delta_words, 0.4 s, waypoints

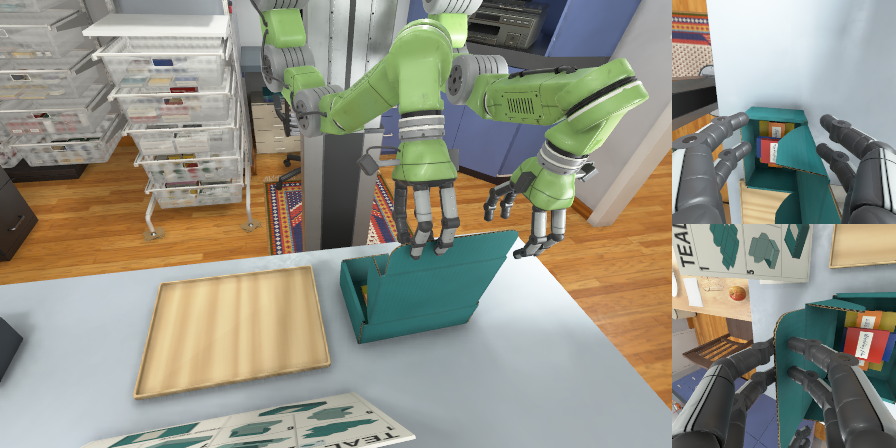R 143 337 348, 12 87 -48, -20 50 84, 5, tips 18 -10 147, 18 11 147, -18 11 147, -18 -10 146. L 340 395 453, -2 100 8, 25 9 -96, 76, tips 18 46 147, 18 -46 147, -18 -46 147, -18 46 146. Base. Camera 1500, 3 65 76, 100 -5 0

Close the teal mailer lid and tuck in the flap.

R down 5 away 3 tipnear 9 tipright 2 close 4t500512494i500483493m500483492r500516492 L right 0 open 1t500500500i500500500m500500500r500500500 B500500500
